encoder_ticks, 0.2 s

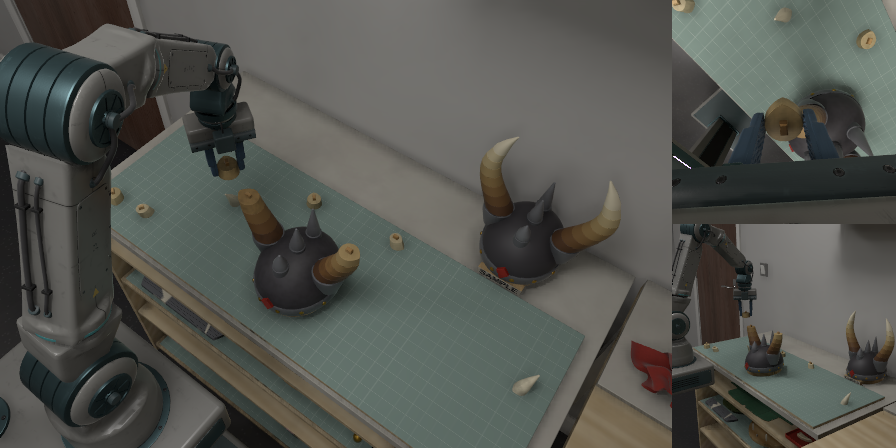R joints 0 15 20 113 -7 52 -33, 475 132 262, 1 0 -100, 83 -55 1, 38. Torso joints 559. Base. Camera 9 -441 1042, 49 34 -80, 59 -80 2
2046,2222,2278,3332,1973,2643,1676,38,559,0,0,2048

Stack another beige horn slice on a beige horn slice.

2085,2220,2291,3337,1970,2645,1532,27,559,0,0,2048
